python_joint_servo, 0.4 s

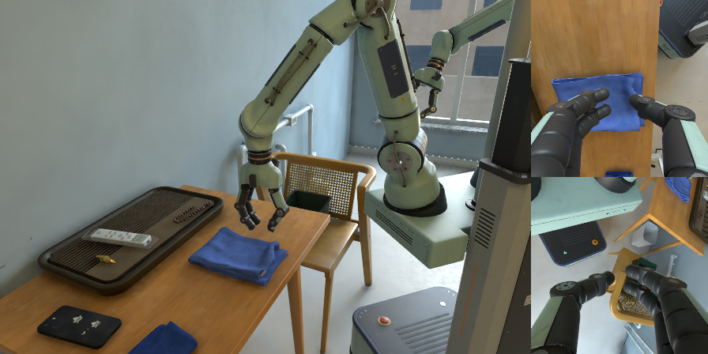R joints -37 6 -19 124 -2 64 -73, 380 -45 993, -12 49 -86, 45 80 39, 16, tips 0 -19 176, 15 19 178, -15 19 178. L joints 46 -5 -38 125 -20 45 -46, 82 626 853, 0 0 -100, -71 -70 0, 30, tips 0 27 177, 15 -26 178, -15 -25 178. Torso joints 400. Camera -782 873 1384, 87 -26 -41, -30 -95 -4
right.servo_j([-0.638, 0.104, -0.335, 2.173, -0.027, 1.124, -1.282])
right.gripper.move(0.016)
right.move_thumb(0.000, -0.019, 0.176)
right.move_index(0.015, 0.019, 0.178)
right.move_middle(-0.015, 0.019, 0.178)
left.servo_j([0.808, -0.088, -0.657, 2.185, -0.350, 0.788, -0.799])
left.gripper.move(0.030)
left.move_thumb(0.000, 0.027, 0.177)
left.move_index(0.015, -0.026, 0.178)
left.move_middle(-0.015, -0.025, 0.178)
torso.move(0.400)

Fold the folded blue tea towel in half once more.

right.gripper.move(0.015)
right.move_index(0.015, 0.018, 0.178)
left.servo_j([0.820, -0.036, -0.710, 2.284, -0.229, 0.630, -0.855])
left.gripper.move(0.031)
left.move_thumb(0.000, 0.028, 0.177)
left.move_index(0.015, -0.025, 0.178)
